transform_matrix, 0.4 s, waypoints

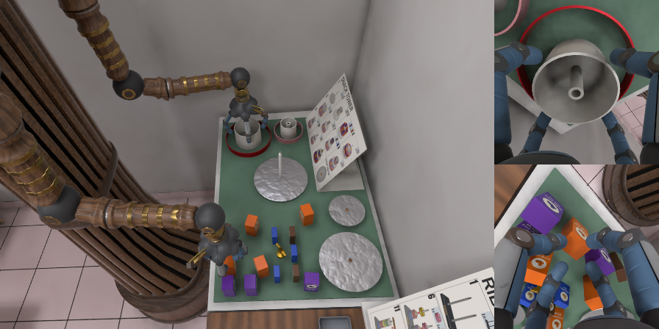R 428 -276 129, 0 0 -100, -1 100 0, 45, tips 0 -32 179, 32 0 178, 0 32 178, -32 0 178. L 493 349 91, 0 0 -100, 14 -99 0, 128, tips 0 73 179, 75 0 179, 0 -75 179, -75 0 179. Base. Camera 602 -698 1195, -8 60 -79, 100 0 -9
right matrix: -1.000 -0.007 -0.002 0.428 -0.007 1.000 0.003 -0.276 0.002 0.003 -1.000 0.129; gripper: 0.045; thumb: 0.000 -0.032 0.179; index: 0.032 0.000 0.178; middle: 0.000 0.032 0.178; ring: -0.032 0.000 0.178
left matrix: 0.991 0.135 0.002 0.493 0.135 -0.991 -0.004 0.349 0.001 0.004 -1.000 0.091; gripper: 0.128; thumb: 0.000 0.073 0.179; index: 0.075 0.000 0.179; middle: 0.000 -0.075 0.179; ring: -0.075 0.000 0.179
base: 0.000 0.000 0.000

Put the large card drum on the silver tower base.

right matrix: -1.000 -0.007 -0.002 0.427 -0.007 1.000 0.003 -0.276 0.002 0.003 -1.000 0.130; thumb: 0.000 -0.033 0.179; index: 0.032 0.000 0.179; middle: 0.000 0.032 0.179; ring: -0.032 0.000 0.179
left gripper: 0.112; thumb: 0.000 0.064 0.178; index: 0.061 0.000 0.178; middle: 0.000 -0.061 0.178; ring: -0.061 0.000 0.178
